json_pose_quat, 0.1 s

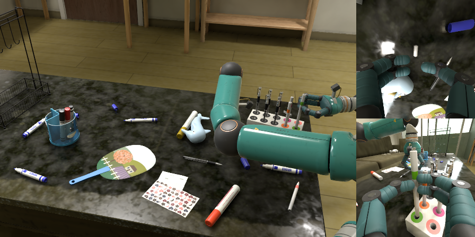R 538 -92 593, 51 86 1, 86 -51 1, 3, tips 0 -10 129, 12 10 130, -12 10 130. L 660 146 518, 0 0 -100, -77 64 0, 18, tips 0 18 129, 12 -17 131, -12 -17 131. Base. Camera -35 905 1277, 65 -51 -57, -62 -79 0
{"right": {"position": [0.538, -0.092, 0.593], "rotation": [0.347, -0.610, -0.353, -0.618], "gripper": 0.003, "thumb": [0.000, -0.010, 0.129], "index": [0.012, 0.010, 0.130], "middle": [-0.012, 0.010, 0.130]}, "left": {"position": [0.660, 0.146, 0.518], "rotation": [0.001, 0.424, -0.906, -0.002], "gripper": 0.018, "thumb": [0.000, 0.018, 0.129], "index": [0.012, -0.017, 0.131], "middle": [-0.012, -0.017, 0.131]}, "base": [0.000, 0.000, 0.000]}

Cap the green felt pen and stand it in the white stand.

{"right": {"position": [0.538, -0.092, 0.587], "rotation": [0.347, -0.611, -0.353, -0.617], "gripper": 0.000, "thumb": [0.000, 0.005, 0.118], "index": [0.012, -0.004, 0.121], "middle": [-0.012, -0.003, 0.123]}, "left": {"thumb": [0.000, 0.019, 0.129]}}
